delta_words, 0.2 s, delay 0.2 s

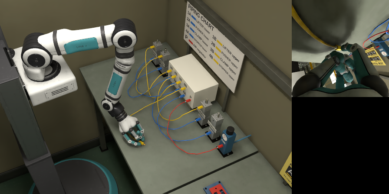R -29 1373 988, 59 69 -41, 57 -72 -40, 24, tips 0 32 89, 15 -5 147, -3 -11 124, 8 -14 107, -15 -5 147. Base. Camera 1398, 0 73 68, 100 0 0

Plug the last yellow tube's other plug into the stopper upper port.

R left 1 down 6 near 1 tipaway 0 open 6t500496511i500500500m491495487r504498487l499500500 B500500500
